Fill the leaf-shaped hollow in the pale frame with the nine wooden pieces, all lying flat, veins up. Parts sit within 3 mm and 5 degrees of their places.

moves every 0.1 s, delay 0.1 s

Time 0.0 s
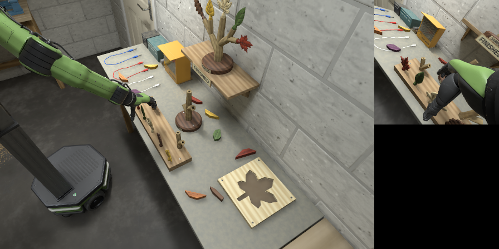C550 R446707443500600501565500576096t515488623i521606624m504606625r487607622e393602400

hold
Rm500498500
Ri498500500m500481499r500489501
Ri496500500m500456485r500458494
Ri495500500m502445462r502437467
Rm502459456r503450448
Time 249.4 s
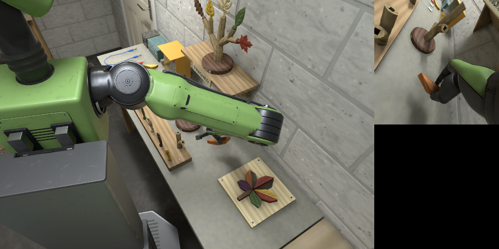C550 R538721412532594491490513599010t515529624i515565625m507545563r489543556e547618347

R518508495498488503500
R518507493498488503500
R518505493498489503500
R519503492498489503500
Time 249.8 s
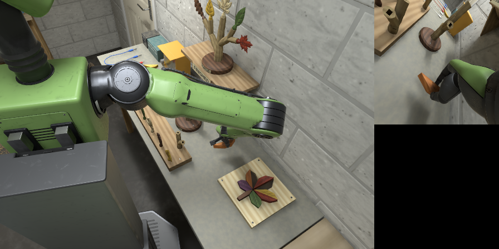C550 R545725409529595494471515595010t515529624i515565625m507545563r489543556e549614350

R519502492498490503500
R519501491498490503500
R520500489498491504500
R521499487499492504500
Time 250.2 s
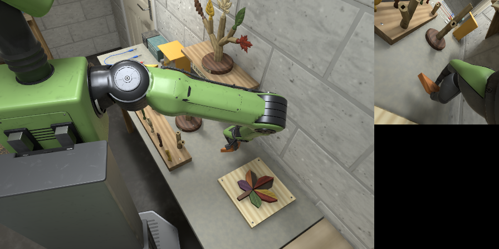C550 R553725406526597496457515589010t515529624i515565625m507545563r489543556e549612351

R522498485499493504500
R522496483499493504500
R524495481499494504500
R525494479500495504500
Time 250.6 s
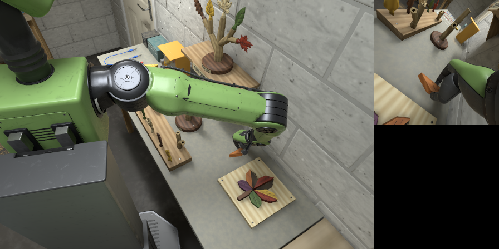C550 R562724399520598497447513584010t515529624i515565625m507545563r489543556e550610351

R526494475501496503500
R526494472501497503500
R527494467502499503500
R527495464503501502500
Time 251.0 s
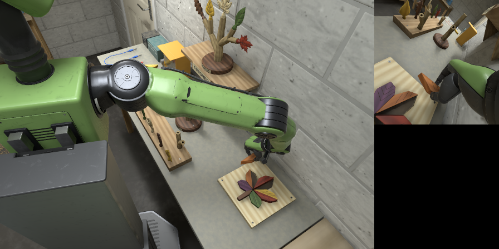C550 R572722388515599499442509581010t515529624i515565625m507545563r489543556e549612348

R525498460504504501500
R522501459504506501500
R516505463505507500500
R511508469505507499500
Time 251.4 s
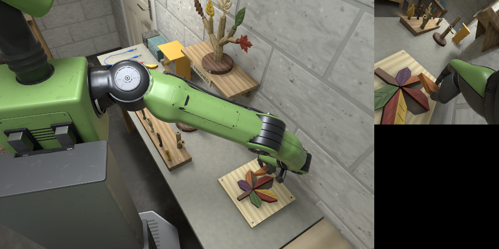C550 R582721372513599504446503584010t515529624i515565625m507545563r489543556e546618340

R505510478504506499500
R502509485502505499500
R501506493501503499500
hold
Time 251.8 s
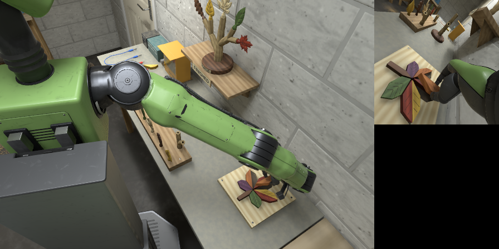C550 R584725363514599508454499589010t515529624i515565625m507545563r489543556e542625334

R500500500
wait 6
R500499500
R501498500501500501500
R502497500502501501500
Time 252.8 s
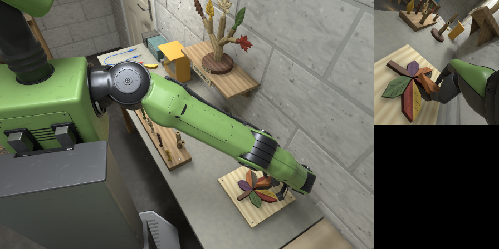C550 R584725363515599508454499589010t515529624i515565625m507545563r489543556e542626334

R501497500502501501500
R501497500
R501498500501500501500
hold
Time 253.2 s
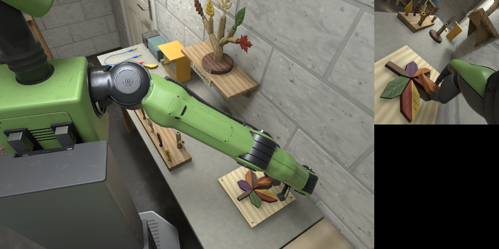C550 R585724363513599510455497589010t515529624i515565625m507545563r489543556e541627334

hold
hold
R500505500500500500500e500505500
R500512500e500512500
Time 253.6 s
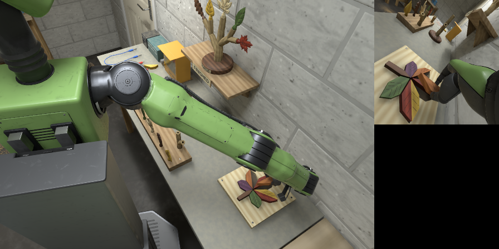C550 R585724363513599511455496589010t515529624i515565625m507545563r489543556e541627334

R500516500e500517500
R500514500t502511497e500515500
R500508500
hold
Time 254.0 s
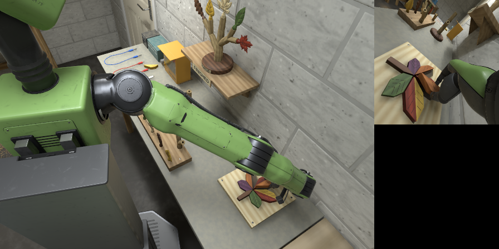C550 R585730363513599511455496589010t515530624i515565625m507545563r489543556e541633334

hold
hold
hold
hold
hold
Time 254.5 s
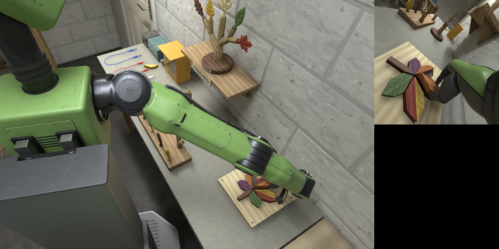C550 R585730363513598511455496589010t516530624i515565625m507545563r489543556e541633334

hold
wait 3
R501499500500499500500
R501498499501499500500
R501498499501498500500
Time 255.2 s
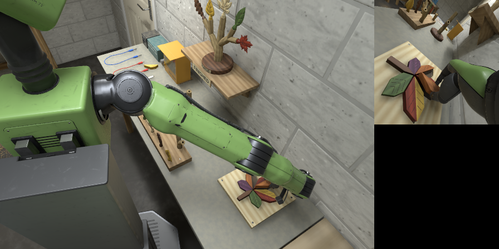C550 R585730363514598511454496589010t516530624i515565625m507545563r489543556e541633334

hold
R501499500
hold
hold
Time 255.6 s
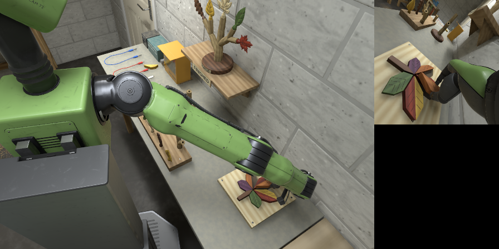C550 R585730363513598512453495588010t516530624i515565625m507545563r489543556e541634334

R499499500501500500500
hold
hold
R500500500500500499500
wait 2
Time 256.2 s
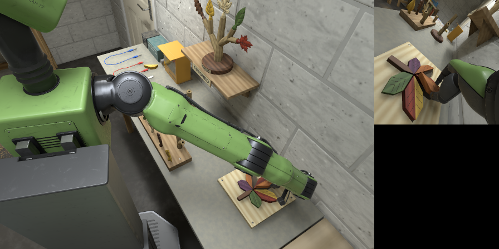C550 R585729363513598513453495588010t516530624i515565625m507545563r489543556e541634334

hold
hold
Rt500510497i501488496
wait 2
R499500500
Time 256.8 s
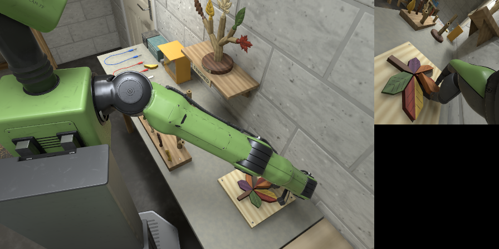C550 R585729363514598513453495588011t515529624i515564625m507545563r489543556e541634334

R499501500
R499503500
R500504500e500503500
R500504500
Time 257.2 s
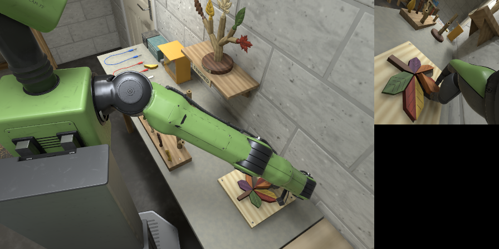C550 R585730363514598513453495588011t515528624i515563625m507545563r489543556e541635334

R500504500e501505501
R500504500
R500504500e501504500
R500502500
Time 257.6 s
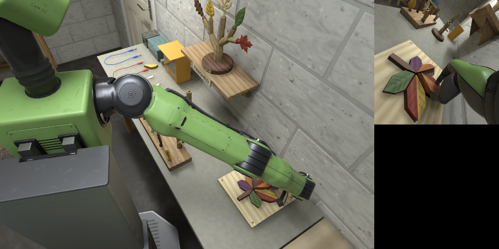C550 R585732363514598513453495588011t515528624i515563625m507545563r489543556e541636334

R500502500
hold
hold
hold
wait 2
